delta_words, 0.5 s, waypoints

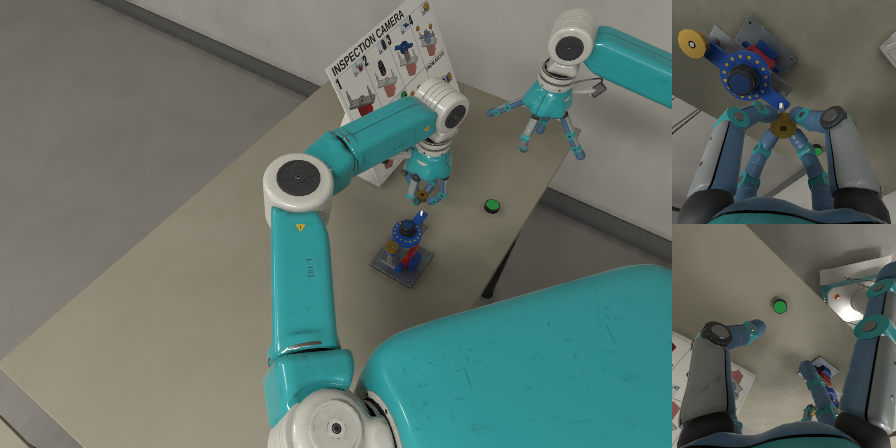R 379 677 751, 0 100 0, -64 0 -77, 50, tips 0 -32 123, 93 0 111, 0 32 123, -95 0 110. L 165 740 660, 0 100 0, -75 0 66, 19, tips 0 16 123, 17 0 123, 0 -16 123, -16 0 122. Camera 897, 0 78 62, 100 0 0

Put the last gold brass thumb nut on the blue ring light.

R right 0 open 1t500500500i503500497m500500500r499500500 L right 5 down 27 near 2 close 14t500492497i488500495m500512495r510500495
